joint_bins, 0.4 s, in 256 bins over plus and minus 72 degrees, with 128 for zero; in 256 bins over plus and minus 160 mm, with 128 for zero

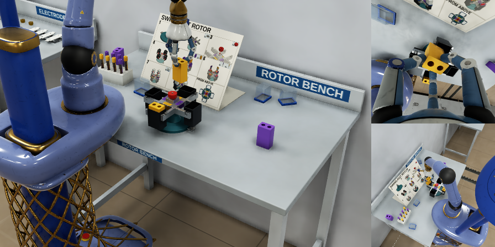R joints -26 16 -60 118 18 55 58, 389 -163 212, 0 1 -100, -20 -98 -1, 34, tips 0 -24 146, 22 13 146, -22 12 146. Torso joints 593. Base. Camera -905 -1103 943, 69 49 -53, 57 -82 -1

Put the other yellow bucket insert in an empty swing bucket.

143 134 135 127 134 125 103 35 128 128 128 128 128 128 128 128 128 128 128 128 128
